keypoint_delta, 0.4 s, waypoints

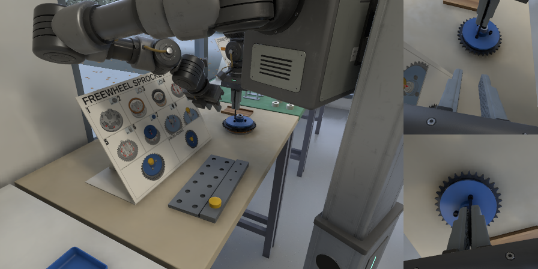R 130 376 981, 0 100 -1, -82 0 58, 5. L 40 328 849, 37 71 61, 86 0 -52, 24. Base. Camera 1358, 0 45 89, 100 0 0

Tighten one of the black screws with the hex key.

R500503499496500504503500498 L500500500 B500500500
